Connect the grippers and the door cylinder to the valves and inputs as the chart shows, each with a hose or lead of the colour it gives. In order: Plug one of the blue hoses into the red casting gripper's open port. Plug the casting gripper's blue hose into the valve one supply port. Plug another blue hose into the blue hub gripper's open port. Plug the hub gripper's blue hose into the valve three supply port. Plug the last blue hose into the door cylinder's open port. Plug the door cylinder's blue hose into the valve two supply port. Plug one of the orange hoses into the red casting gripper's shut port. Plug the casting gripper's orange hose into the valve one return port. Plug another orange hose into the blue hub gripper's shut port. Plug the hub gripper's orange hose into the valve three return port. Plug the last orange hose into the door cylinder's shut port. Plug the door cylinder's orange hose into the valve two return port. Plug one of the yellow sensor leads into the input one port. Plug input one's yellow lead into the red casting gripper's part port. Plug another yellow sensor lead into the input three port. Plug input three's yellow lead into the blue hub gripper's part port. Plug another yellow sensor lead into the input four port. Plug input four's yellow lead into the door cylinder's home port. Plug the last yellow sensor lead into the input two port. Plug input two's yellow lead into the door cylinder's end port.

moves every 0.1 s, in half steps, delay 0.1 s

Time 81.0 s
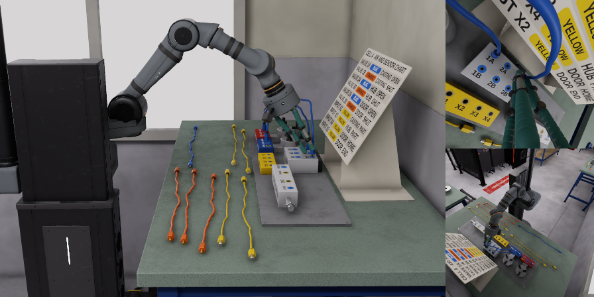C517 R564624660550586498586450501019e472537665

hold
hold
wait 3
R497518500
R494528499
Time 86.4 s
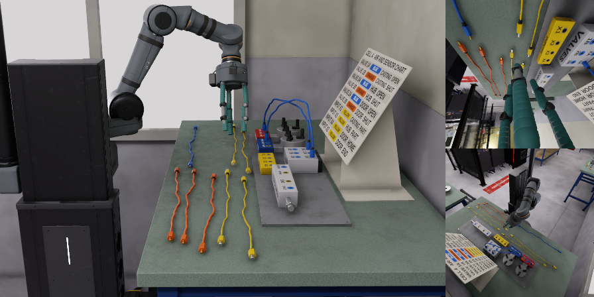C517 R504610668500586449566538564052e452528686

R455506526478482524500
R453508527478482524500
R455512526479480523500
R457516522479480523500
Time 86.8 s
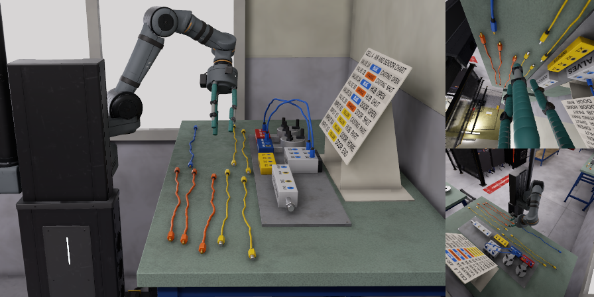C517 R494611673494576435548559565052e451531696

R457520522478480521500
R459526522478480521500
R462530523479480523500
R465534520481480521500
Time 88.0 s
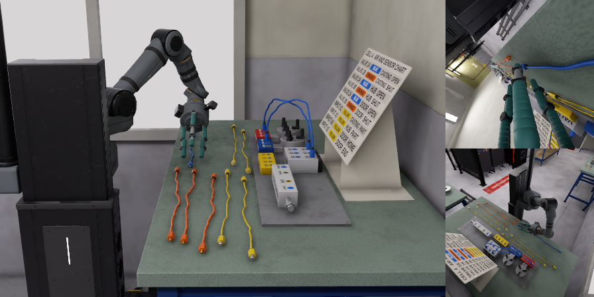C517 R473634684499546411499589546052e453551726

hold
hold
hold
R504504495500498500476
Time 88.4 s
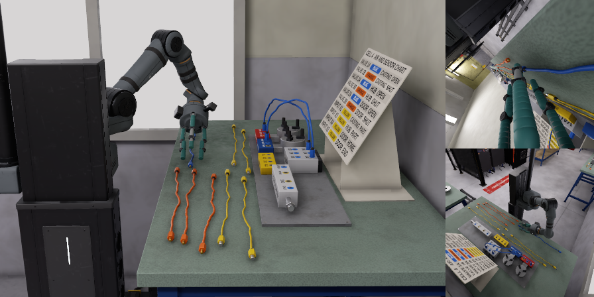C517 R473634684499546411499589546052e453550725

R505512489499496498500
R499518486
R493520483500498500500
R493518483
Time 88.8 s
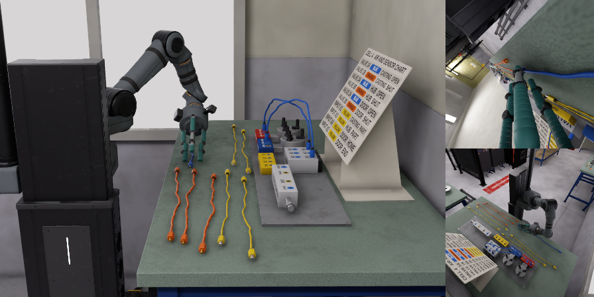C517 R473637682501546411499589546033e454552726

R495514486
R497508492
hold
hold
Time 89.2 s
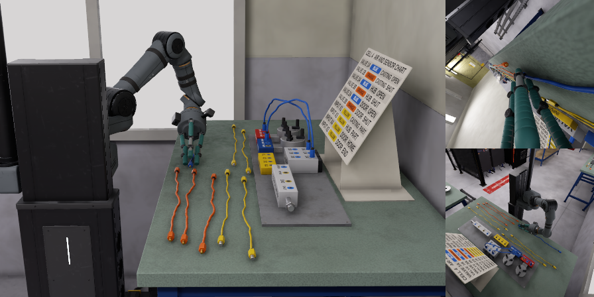C517 R473639680501546411499589546028e454552726

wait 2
R499506496
R500506500501500502472
hold
R500508500
hold
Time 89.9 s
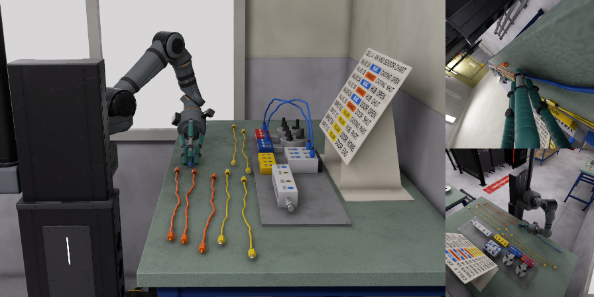C517 R472639680501546411498589546021e454552726

hold
hold
hold
hold
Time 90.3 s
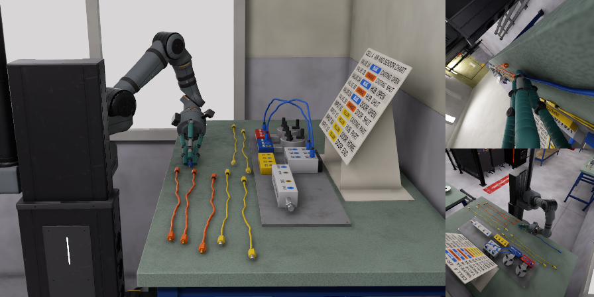C517 R472639680501546411498589546019e454552726

hold
hold
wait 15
R505484496
R506460488502500499500
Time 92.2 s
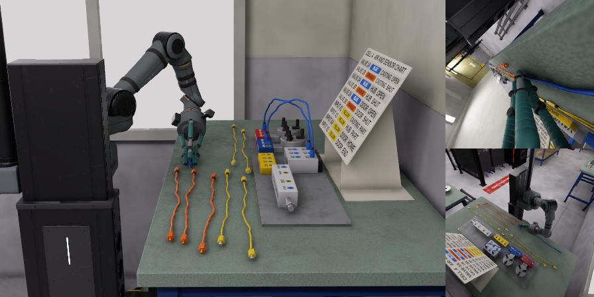C517 R473638680501546411498589546019e453551725

R508440470505506494500
R512432452509512488500
R513442441514518485500
R515458437517520483500
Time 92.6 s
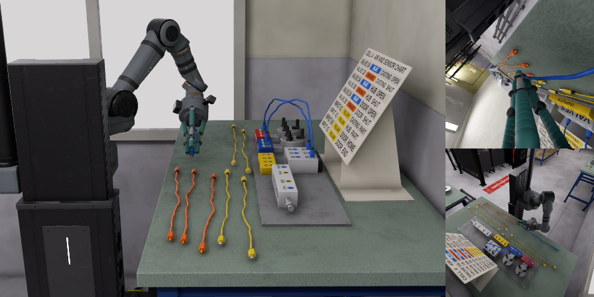C517 R475625671498554416509584553019e450537710

R517470435519522479500
R517476433519522479500
R518480430519522479500
R515484429519522479500
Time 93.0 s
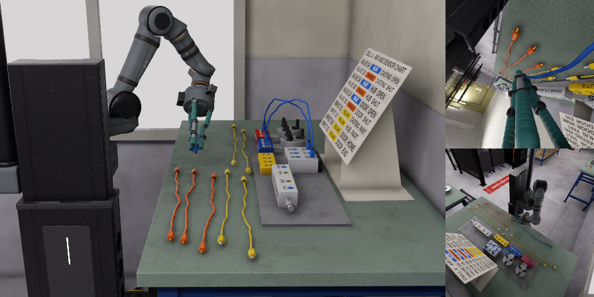C517 R479619656494567426531572562019e446528691

R515488429519522479500
R515488429519522479500
R514488428521522477500
R516490427521520477500
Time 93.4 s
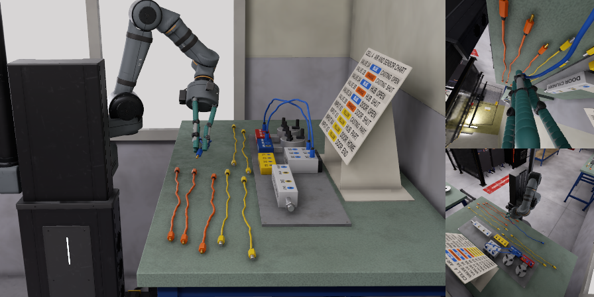C517 R482617640495579439553554565019e439523676

R514490428520520480500
R515490429520522480500
R522490432521522477500
R531490438521520477500
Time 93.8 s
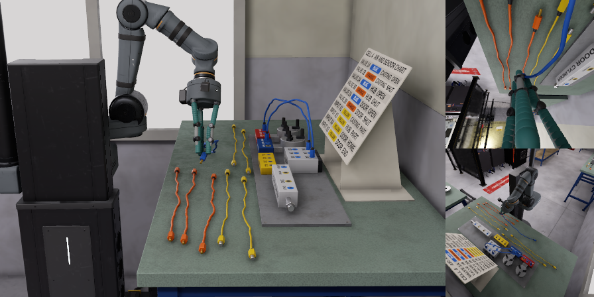C517 R486615625499588453571534562019e434521664

R542488452519520479500
R552488469519520479500
R558488495521522477500
R555488514521522477500
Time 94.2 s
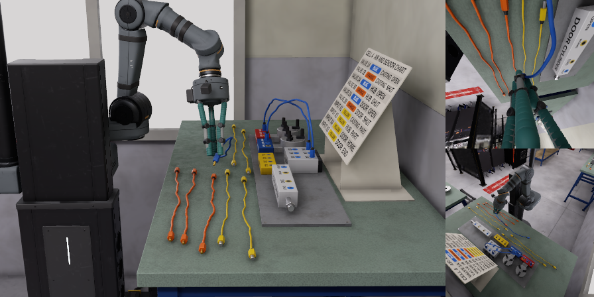C517 R495613617506593465583515554019e437521658

R550490528521520477500
R548490534522520476500
R547492537522520476500
R546494538522520479500
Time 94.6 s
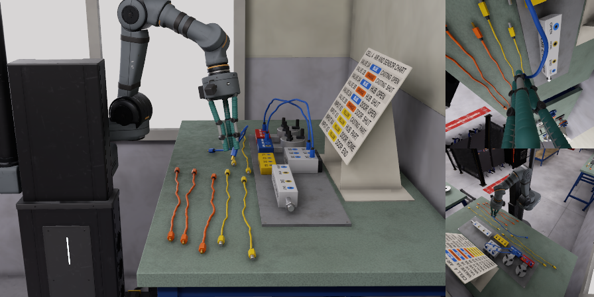C517 R508610624519596479592490538019e439522656

R546494538522520479500
R547496537522522476500
R548498534522522476500
R548502532523520478500
